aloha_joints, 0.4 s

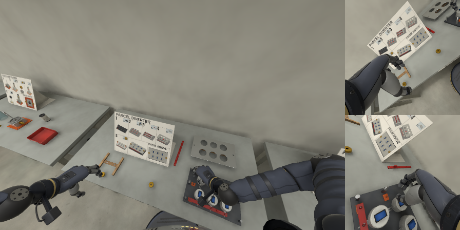R joints 52 53 -122 122 -25 -56 106, 325 -150 91, 10 10 -99, 92 36 13, 17, tips 15 31 125, 24 63 125, 6 63 125, -10 40 66, -21 39 60. L joints -14 116 -49 140 -40 -22 121, 278 339 245, 0 0 -100, -90 44 0, 63, tips 15 -8 124, 24 -86 125, 6 -85 125, -10 -40 66, -22 -39 59. Torso joints 935. Base. Camera 130 -3 798, 70 -3 -71, -4 -100 0
[-0.240, 2.033, -0.864, 2.445, -0.703, -0.390, 2.109, 0.65, 0.015, -0.008, 0.124, 0.024, -0.086, 0.125, 0.006, -0.085, 0.125, -0.010, -0.040, 0.066, -0.022, -0.039, 0.059, 0.903, 0.918, -2.136, 2.124, -0.443, -0.973, 1.841, 0.18, 0.015, 0.031, 0.125, 0.024, 0.063, 0.125, 0.006, 0.063, 0.125, -0.010, 0.040, 0.066, -0.021, 0.039, 0.060, 0.935, 0.000, 0.000, 0.000]

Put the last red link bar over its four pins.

[-0.240, 2.032, -0.866, 2.444, -0.704, -0.390, 2.110, 0.66, 0.015, -0.008, 0.124, 0.024, -0.086, 0.125, 0.006, -0.086, 0.125, -0.010, -0.040, 0.066, -0.022, -0.039, 0.059, 1.196, 0.732, -2.201, 1.813, -0.375, -0.349, 1.667, 0.20, 0.015, 0.029, 0.125, 0.024, 0.063, 0.125, 0.007, 0.064, 0.125, -0.010, 0.040, 0.066, -0.021, 0.039, 0.060, 0.935, 0.000, 0.000, 0.000]
